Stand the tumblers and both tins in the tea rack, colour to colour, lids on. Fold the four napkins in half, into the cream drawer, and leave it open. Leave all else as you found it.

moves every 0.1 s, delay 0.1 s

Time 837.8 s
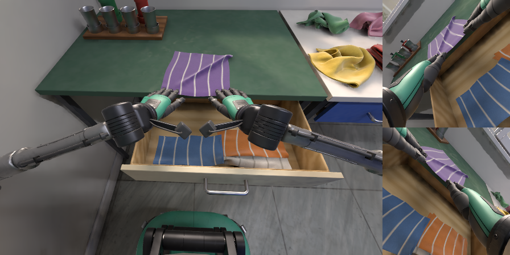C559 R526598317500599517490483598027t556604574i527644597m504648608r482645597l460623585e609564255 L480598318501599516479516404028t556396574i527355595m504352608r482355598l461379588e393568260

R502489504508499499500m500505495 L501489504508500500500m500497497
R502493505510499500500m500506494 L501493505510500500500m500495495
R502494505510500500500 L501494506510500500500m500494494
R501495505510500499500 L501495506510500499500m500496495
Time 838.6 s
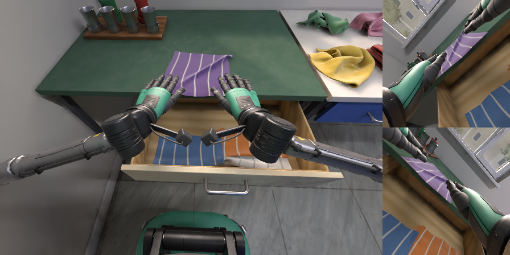C559 R528591322503591541488459591030t556604574i527644597m504653602r482645597l460623585e611564252 L481591323501591540479540411029t556396574i527355595m504350606r482355598l461379588e392569258

R501495505510499500500 L500495505510500500500m500496495
R501496505511500500500 L500495505511500500500
R502496505511500499500e502500497 L501495505511500499500
R501496504511500499500 L501496505511500499500e498500498
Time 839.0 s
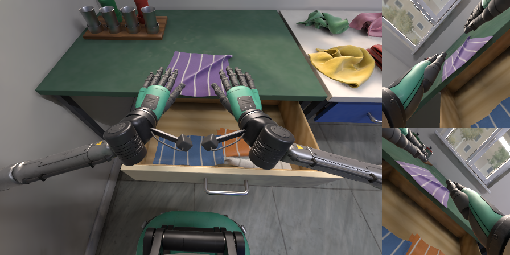C559 R528589325503584554487447584030t556604574i527644597m504653602r482645597l460623585e612565250 L481589326502584554479553418029t556396574i527355595m504350606r482355598l461379588e392570257

R502495504510500499500 L501496506510500499500e499500498
R502495504509500500500 L501495506510500500500
R502496504508499500500 L501496504509500500500m500501500
R502498503507499500500 L501497503507500500500m500497496
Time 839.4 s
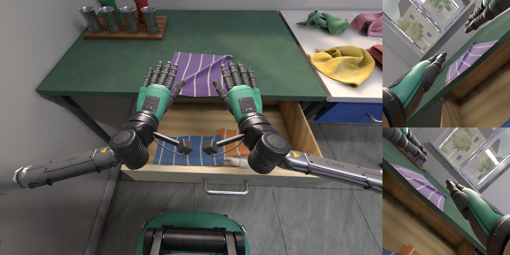C559 R529587327504576565487436576030t556604574i527644597m504653602r482645597l460623585e612565249 L481587328503576565479564426029t556396574i527355595m504350606r482355598l461379588e392570256

R501498502505500500500 L500498503504500500500
hold
R500499500
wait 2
Lt503502501i500502502l500500499
Lt518519512i498510511m500502501r500502501
